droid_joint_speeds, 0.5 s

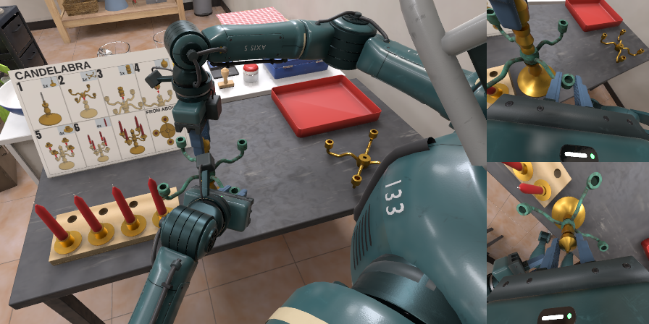R joints 96 5 -84 72 -86 97 -147, 490 32 223, 0 1 -100, 57 -82 -1, 32. L joints 31 46 -43 135 57 -59 5, 385 42 162, 38 -72 -57, -88 -47 0, 23. Torso joints 380. Base. Camera 91 284 635, 52 -48 -71, -70 -72 -3

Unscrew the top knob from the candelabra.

[0.01, 0.00, 0.01, 0.00, 0.01, 0.01, 0.00, 0.76, 0.00, 0.00, 0.00, 0.00, 0.00, 0.00, 0.00, 1.00, 0.000, 0.000, 0.000, 0.000]
